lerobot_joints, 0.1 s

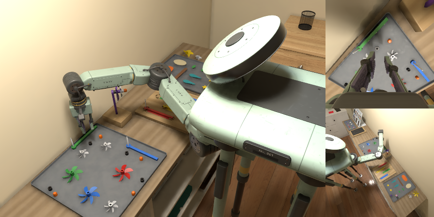R joints 31 104 -79 89 -78 103 -77, 749 130 123, 2 -3 -100, -69 -73 1, 24. Torso joints 618. Base. Camera -98 742 1041, 44 -62 -65, -84 -54 -5
{"j1.pos": 31.2, "j2.pos": 103.9, "j3.pos": -78.6, "j4.pos": 88.9, "j5.pos": -78.1, "j6.pos": 102.5, "j7.pos": -76.5, "grip.pos": 20, "t1.pos": 617.6, "forward.pos": 0.0, "left.pos": 0.0, "turn_left.pos": 0.0}

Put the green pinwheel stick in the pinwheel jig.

{"j1.pos": 23.5, "j2.pos": 102.9, "j3.pos": -80.4, "j4.pos": 79.6, "j5.pos": -81.6, "j6.pos": 101.5, "j7.pos": -94.1, "grip.pos": 20, "t1.pos": 617.6, "forward.pos": -0.2, "left.pos": -0.1, "turn_left.pos": 0.0}
